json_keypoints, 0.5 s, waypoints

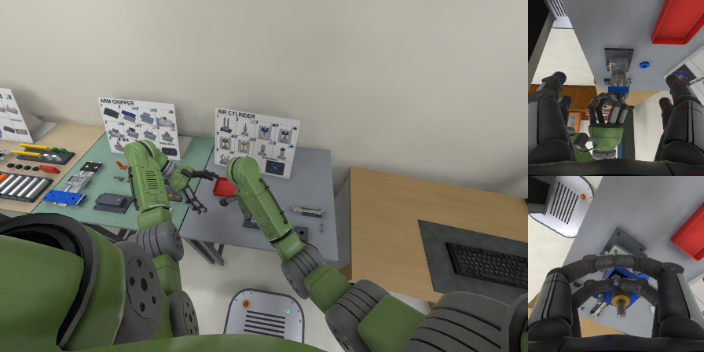R 425 120 151, 0 0 -100, 82 57 0, 0, tips 18 -6 129, 18 4 129, -18 12 131, -18 -12 131. L 449 281 201, 0 -65 -76, 100 0 0, 126, tips 18 74 147, 18 -74 147, -18 -74 147, -18 74 147. Base. Camera 106 13 835, 58 8 -81, 14 -99 0
{"right": {"points": [424.5, 120.1, 271.2, 416.7, 114.7, 151.1, 433.1, 126.2, 151.2], "thumb": [18.4, -5.7, 129.1], "index": [18.4, 4.4, 129.0], "middle": [-18.4, 11.6, 130.8], "ring": [-18.4, -12.0, 130.6]}, "left": {"points": [450.0, 358.6, 292.9, 522.5, 280.9, 201.1, 376.5, 281.3, 201.4], "thumb": [18.4, 74.0, 146.6], "index": [18.4, -74.1, 146.5], "middle": [-18.4, -74.1, 146.5], "ring": [-18.4, 74.1, 146.5]}, "base": [0.0, 0.0, 0.000]}

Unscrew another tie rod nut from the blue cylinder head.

{"right": {"points": [417.3, 110.2, 271.7, 415.0, 100.1, 151.8, 420.3, 119.4, 151.7], "thumb": [18.4, 7.3, 119.1], "index": [18.4, -16.7, 112.0], "middle": [-18.4, -14.3, 112.0], "ring": [-18.4, 13.2, 111.7]}, "left": {"points": [449.7, 358.4, 293.0, 522.3, 280.7, 201.2, 376.2, 281.2, 201.5]}}
